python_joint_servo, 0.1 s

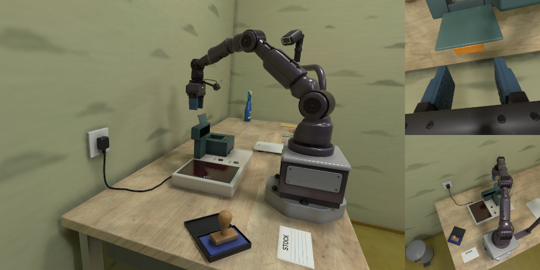R joints 21 46 -8 64 7 70 -30, 474 -230 246, 0 0 -100, 0 100 0, 56. Camera 71 758 386, 34 -91 -25, -93 -36 4
arm.servo_j([0.373, 0.805, -0.148, 1.115, 0.118, 1.227, -0.517])
arm.gripper.move(0.056)

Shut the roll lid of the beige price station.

arm.servo_j([0.373, 0.807, -0.148, 1.118, 0.118, 1.221, -0.517])
